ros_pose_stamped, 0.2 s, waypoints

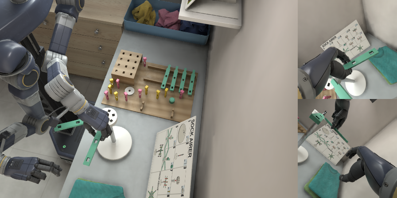R 255 -476 1045, 59 -2 -81, 79 21 57, 70, tips 15 4 125, 24 89 126, 6 89 125, -10 40 66, -21 39 60. L 387 -312 1097, 1 -16 -99, -100 5 -2, 16, tips 14 -30 124, 22 -61 125, 5 -61 125, -10 -43 56, -22 -42 51. Base. Camera 623 -575 1893, -10 50 -86, 97 25 3
right_pose: {position: {x: 0.2548, y: -0.4761, z: 1.0452}, orientation: {x: 0.601, y: 0.738, z: 0.185, w: 0.246}}
right_gripper: {position: 0.0703}
right_thumb: {thumb_x: 0.0149, thumb_y: 0.0039, thumb_z: 0.1246}
right_index: {index_x: 0.0238, index_y: 0.0892, index_z: 0.1255}
right_middle: {middle_x: 0.0063, middle_y: 0.0891, middle_z: 0.1254}
right_ring: {ring_x: -0.0098, ring_y: 0.0404, ring_z: 0.0663}
right_little: {little_x: -0.0210, little_y: 0.0388, little_z: 0.0599}
left_pose: {position: {x: 0.3873, y: -0.3123, z: 1.0967}, orientation: {x: 0.688, y: -0.721, z: 0.063, w: 0.050}}
left_gripper: {position: 0.0156}
left_thumb: {thumb_x: 0.0140, thumb_y: -0.0302, thumb_z: 0.1238}
left_index: {index_x: 0.0220, index_y: -0.0609, index_z: 0.1253}
left_middle: {middle_x: 0.0050, middle_y: -0.0606, middle_z: 0.1253}
left_ring: {ring_x: -0.0097, ring_y: -0.0433, ring_z: 0.0556}
left_little: {little_x: -0.0219, little_y: -0.0422, little_z: 0.0505}
base: {forward: 0.0000, left: 0.0000, turn_left: 0.000}

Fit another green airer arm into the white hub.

right_pose: {position: {x: 0.2550, y: -0.4761, z: 1.0452}, orientation: {x: 0.601, y: 0.738, z: 0.185, w: 0.246}}
right_gripper: {position: 0.0707}
right_index: {index_x: 0.0239, index_y: 0.0893, index_z: 0.1255}
right_middle: {middle_x: 0.0063, middle_y: 0.0892, middle_z: 0.1255}
right_ring: {ring_x: -0.0098, ring_y: 0.0405, ring_z: 0.0663}
right_little: {little_x: -0.0208, little_y: 0.0387, little_z: 0.0599}
left_pose: {position: {x: 0.3858, y: -0.3125, z: 1.0963}, orientation: {x: 0.678, y: -0.730, z: 0.065, w: 0.054}}
left_gripper: {position: 0.0010}
left_thumb: {thumb_x: 0.0159, thumb_y: -0.0604, thumb_z: 0.1117}
left_index: {index_x: 0.0204, index_y: -0.0439, index_z: 0.1185}
left_middle: {middle_x: 0.0050, middle_y: -0.0465, middle_z: 0.1191}
left_ring: {ring_x: -0.0099, ring_y: -0.0435, ring_z: 0.0555}
left_little: {little_x: -0.0216, little_y: -0.0422, little_z: 0.0505}
base: {forward: -0.0001, left: 0.0000, turn_left: 0.000}
